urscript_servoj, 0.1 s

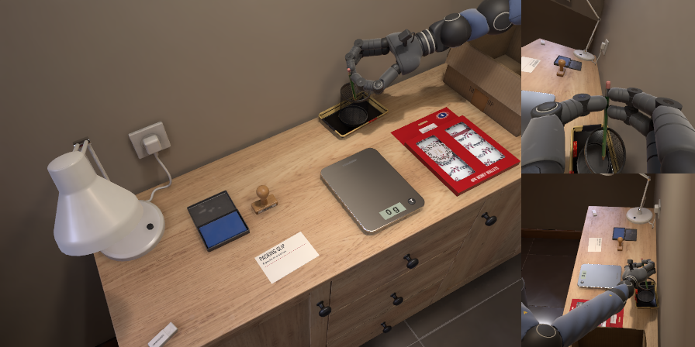R joints 48 84 -75 104 6 7 148, 824 -531 184, 84 45 -29, 53 -80 30, 1, tips 0 -14 158, 15 10 159, -15 10 159. Torso joints 733. Camera 701 352 872, 27 -58 -77, -94 -31 -9
servoj([0.8339, 1.4633, -1.3026, 1.8232, 0.1097, 0.1136, 2.5898])
rq_move(254)
set_thumb([0.000, -0.014, 0.158])
set_index([0.015, 0.010, 0.159])
set_middle([-0.015, 0.010, 0.159])
set_torso([0.733])

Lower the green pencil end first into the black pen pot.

servoj([0.8337, 1.4416, -1.3523, 1.7908, 0.1562, 0.1246, 2.5747])
rq_move(255)
set_thumb([0.000, -0.012, 0.157])
set_index([0.015, 0.009, 0.159])
set_middle([-0.015, 0.008, 0.159])
set_torso([0.731])
